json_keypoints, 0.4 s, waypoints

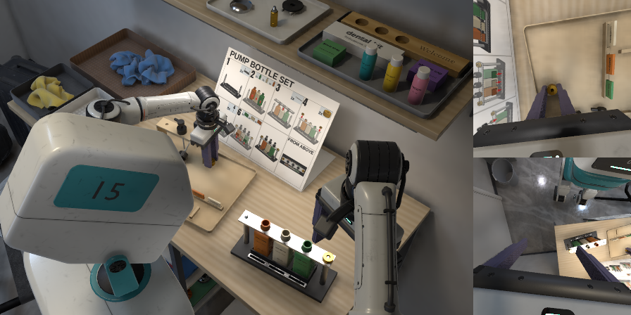R 396 -195 470, 0 0 -100, 0 100 0, 128. L 514 489 20, 0 0 -100, -90 -43 0, 26. Base. Camera 16 -464 1226, 35 57 -74, 84 -54 -1
{"right": {"points": [395.5, -194.6, 589.6, 395.4, -268.5, 469.5, 395.7, -120.5, 469.6]}, "left": {"points": [513.7, 489.6, 139.7, 493.0, 479.7, 19.7, 534.3, 499.2, 19.7]}, "base": [0.0, 0.0, 0.000]}

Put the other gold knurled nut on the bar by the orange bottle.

{"right": {"points": [395.1, -195.0, 589.9, 394.9, -268.9, 469.9, 395.2, -120.9, 470.0]}, "left": {"points": [500.5, 425.9, 172.7, 486.3, 414.0, 52.7, 514.0, 439.7, 52.8]}, "base": [-0.7, -0.1, 0.001]}
